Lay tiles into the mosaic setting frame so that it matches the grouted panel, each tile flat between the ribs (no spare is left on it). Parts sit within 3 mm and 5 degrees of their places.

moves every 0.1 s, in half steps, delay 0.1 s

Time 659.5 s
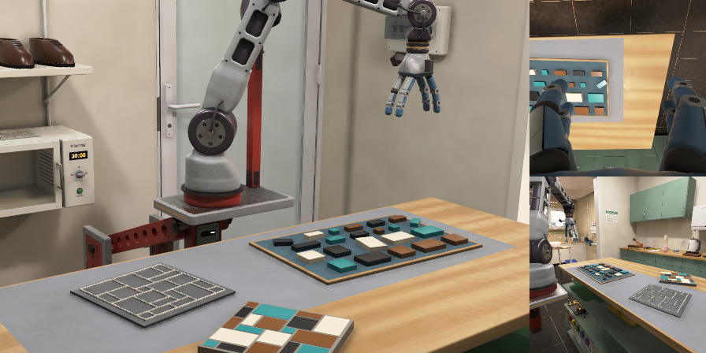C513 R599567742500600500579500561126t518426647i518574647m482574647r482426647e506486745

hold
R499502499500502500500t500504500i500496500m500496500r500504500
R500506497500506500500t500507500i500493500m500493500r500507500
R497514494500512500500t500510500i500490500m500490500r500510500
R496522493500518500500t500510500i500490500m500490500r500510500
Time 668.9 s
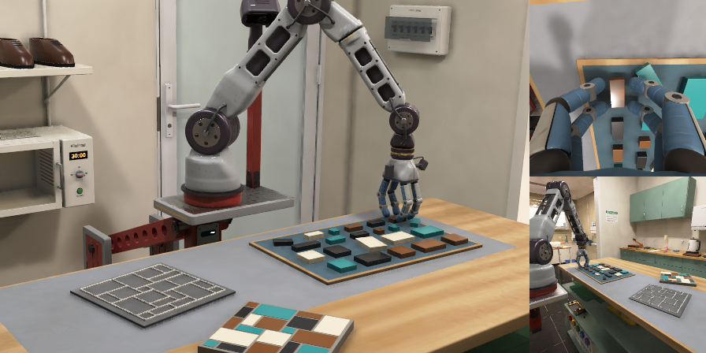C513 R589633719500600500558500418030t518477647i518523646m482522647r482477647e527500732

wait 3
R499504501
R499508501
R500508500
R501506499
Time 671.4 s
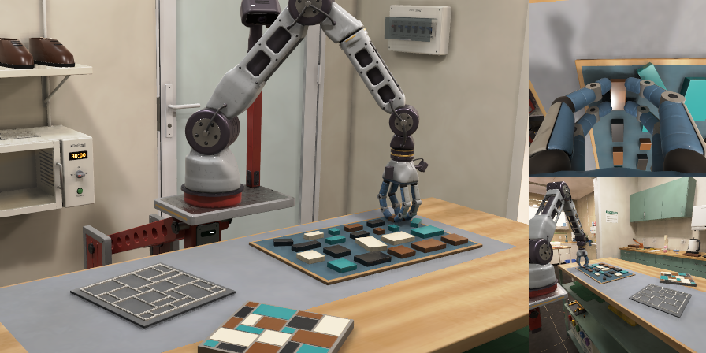C513 R589633719500600500558500418016t518485646i518517646m482516646r482484646e527500732

R499478501
R499474501
R500476500
R500482500
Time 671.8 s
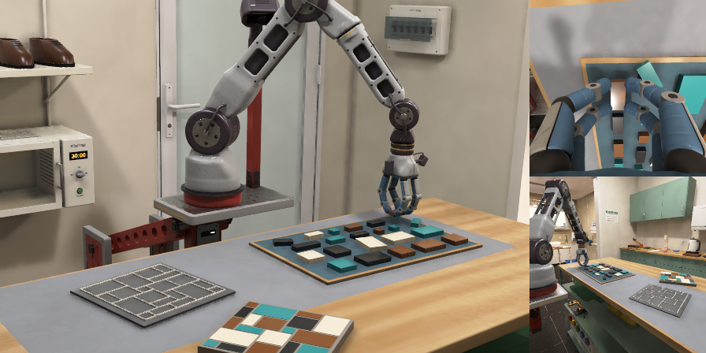C513 R589629719500600500558500418016t518485646i518517646m482516646r482484646e525498733

R500492500
hold
hold
hold
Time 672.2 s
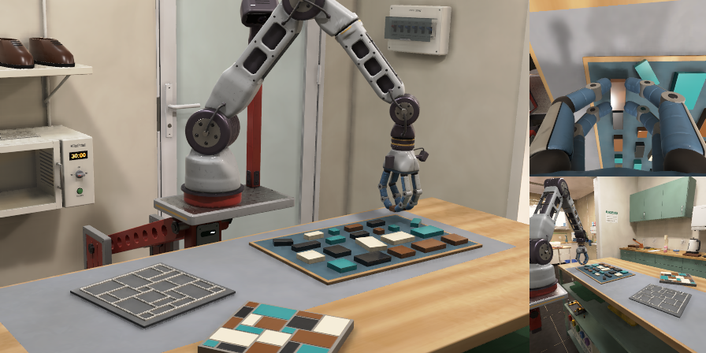C513 R589627719500600500558500418016t518485646i518517646m482516646r482484646e524497733

R496492496
R488484490
R474478478
R463476466
R451482450
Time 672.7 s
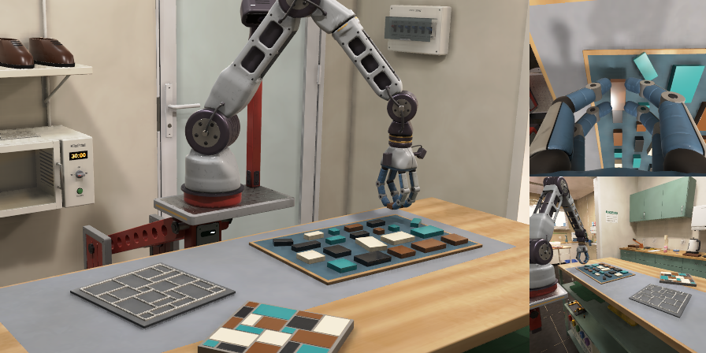C513 R586624717500600500558500418016t518485646i518517646m482516646r482484646e521495733

R441490437500498500500
R434496427500496500500
R433498426499496501500
R432500424499496501500
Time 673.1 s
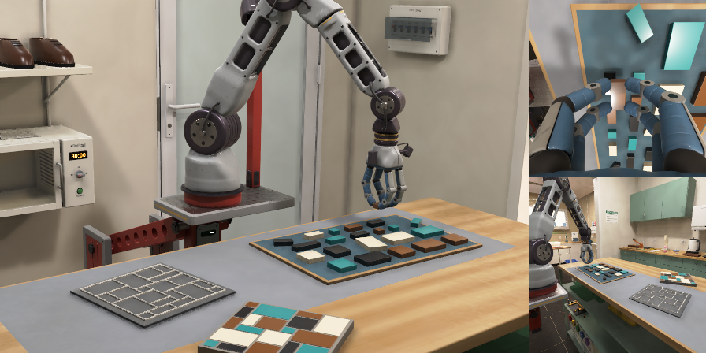C513 R574621704500600501559500419016t518485646i518517646m482516646r482484646e512491728

R432502424499496501500
R433500423500496500500
R434498424500496500500
R434498424499496501500
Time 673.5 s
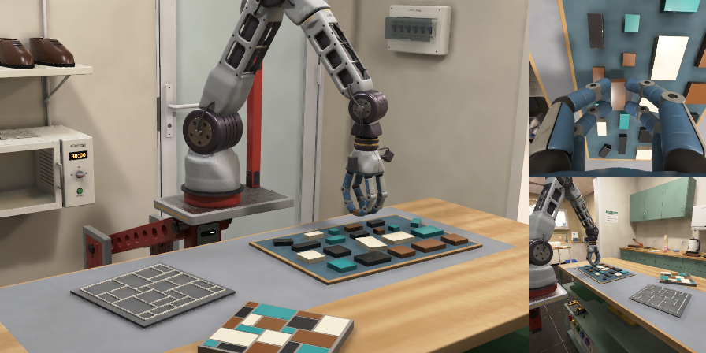C513 R558621686501600501561500421016t518485646i518517646m482516646r482484646e503489719

R433500426499496501500
R432500424
R430500423499496501500
R432500424
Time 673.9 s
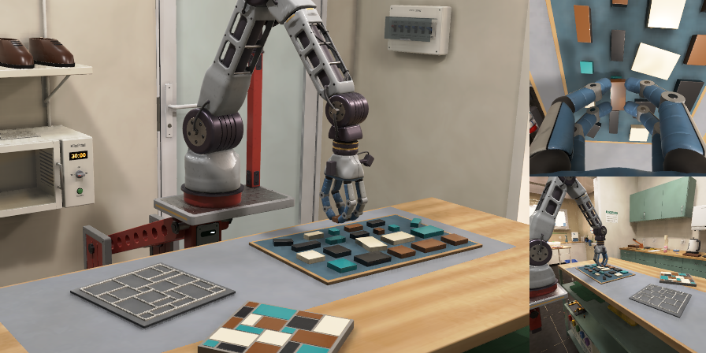C513 R545621671501600501563500422016t518485646i518517646m482516646r482484646e499489715

R432500424499496501500
R433500423
R433500423499496501500
R433498423
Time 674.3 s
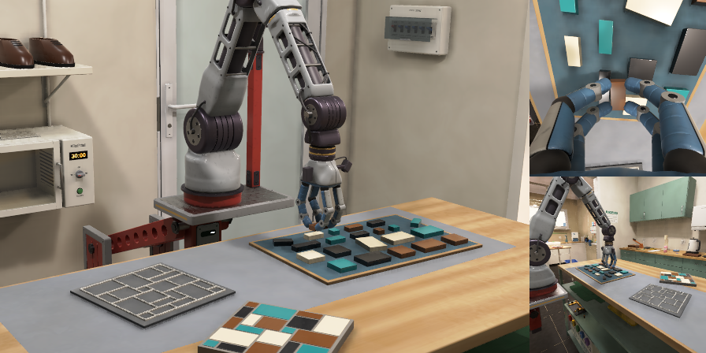C513 R531621655500600500565500424016t518485646i518517646m482516646r482484646e493490707

R432500424500496500500
R433500423500496500500
R433498423499496501500
R432498424
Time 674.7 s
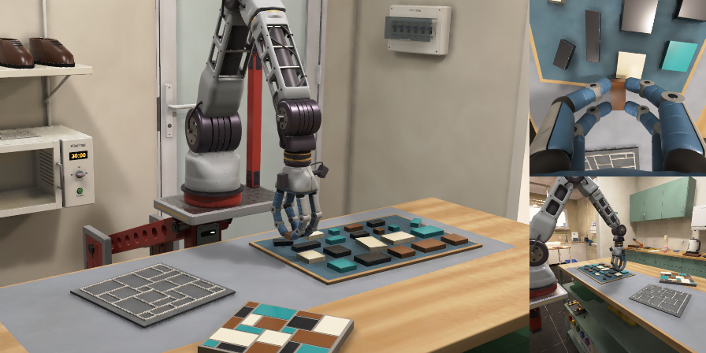C513 R514621636501600501568500426016t518485646i518517646m482516646r482484646e486493697

R432500421499496501500
R433500423
R434498424500496500500
R432498424500496500500
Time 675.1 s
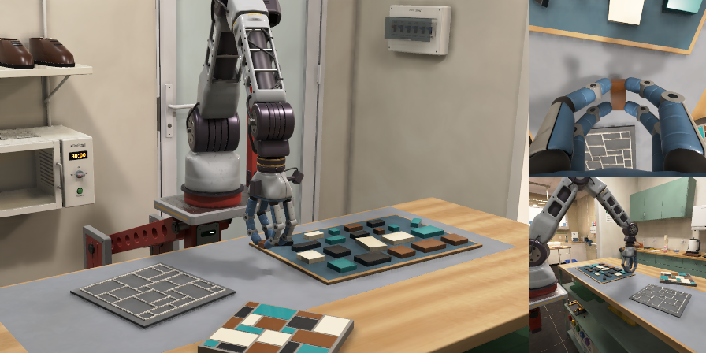C513 R500621620500600500569500428016t518485646i518517646m482516646r482484646e480497687

R430500423499496501500
R432500424
R432500424499496501500
R433500423
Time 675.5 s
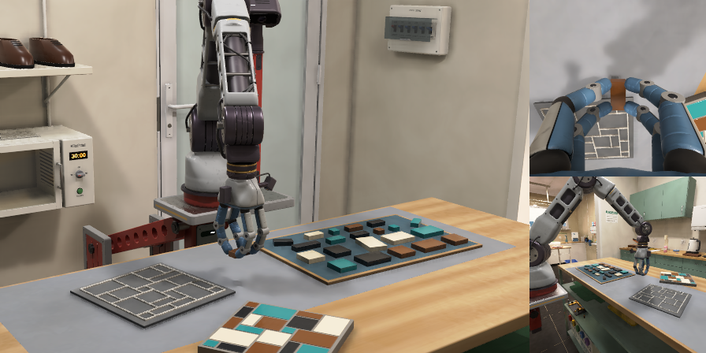C513 R485621603500600500571500430016t518485646i518517646m482516646r482484646e474503678

R433498423500496500500
R432498424
R433500426499496501500
R441512434
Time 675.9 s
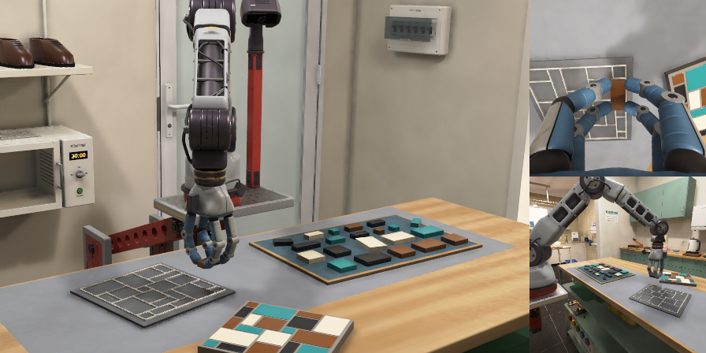C513 R471620587500600501573500432016t518485646i518517646m482516646r482484646e467513668

R452524446
R471534467500498500500
R489538488
R499528499
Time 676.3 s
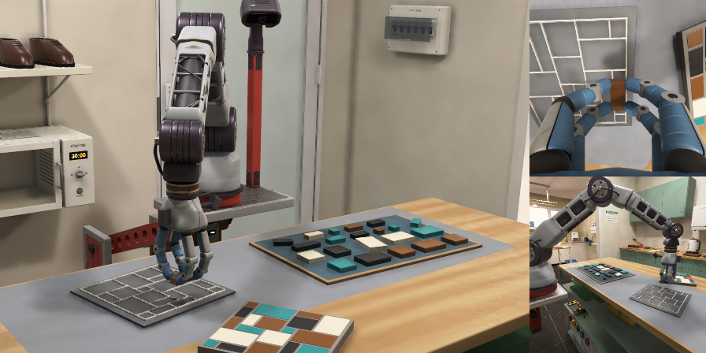C513 R462625577500600501574501433016t518485646i518517646m482516646r482484646e464520662

R501516501
hold
hold
hold
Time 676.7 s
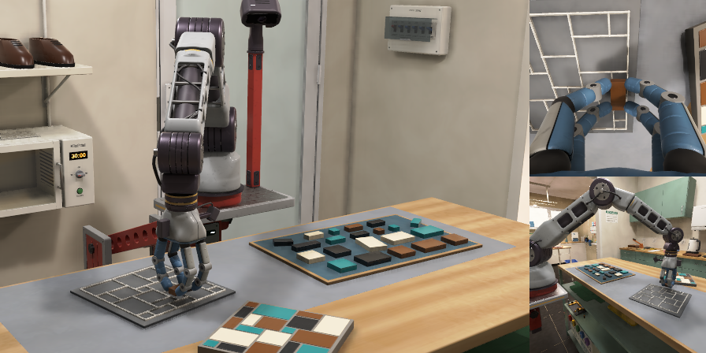C513 R462629577500600501575501433016t518485646i518517646m482516646r482484646e464522660

R501504499
R503508500
R504512499
R504514499500498500500
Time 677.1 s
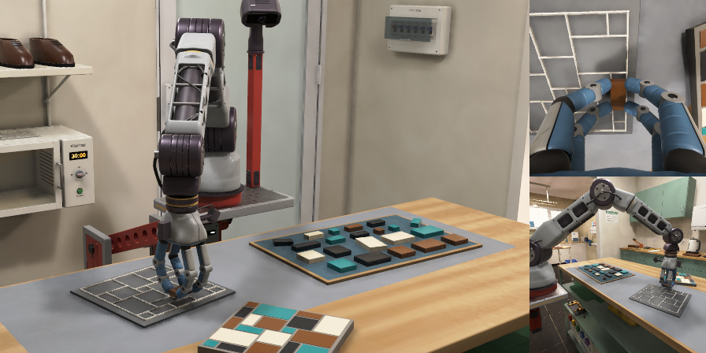C513 R463630577500600500575500433016t518485646i518517646m482516646r482484646e464522660

R503518500
R501516501
R500512500
R500506500
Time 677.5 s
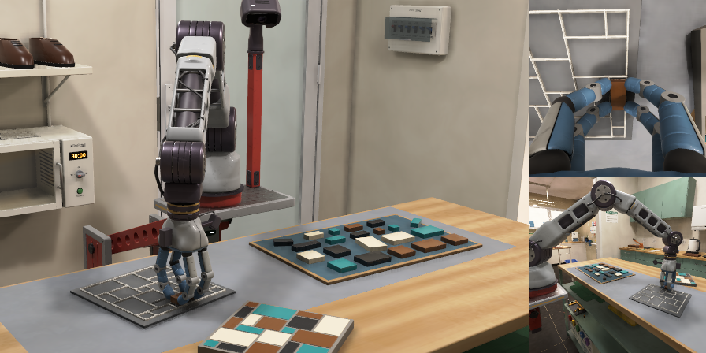C513 R463634577500600501575501434016t518485646i518517646m482516646r482484646e464524659

R500502500t500507498
hold
hold
Rt500504499i500494498m500494498r500506498
